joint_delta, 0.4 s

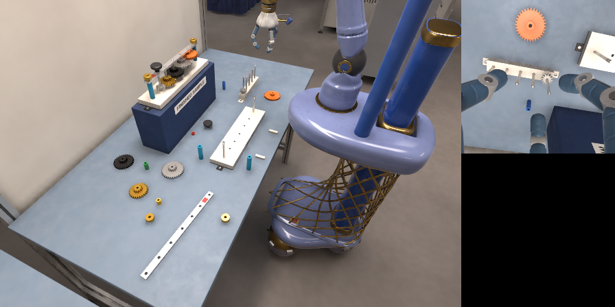R joints 5 12 -18 112 5 57 -100, 425 -143 270, -1 0 -100, 28 96 0, 57, tips 0 -44 147, 28 16 147, -28 16 147. Torso joints 589. Base. Camera 14 1005 822, 32 -62 -71, -89 -45 0

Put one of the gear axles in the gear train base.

R502609514477542418539472t500520499i490494499m510494499
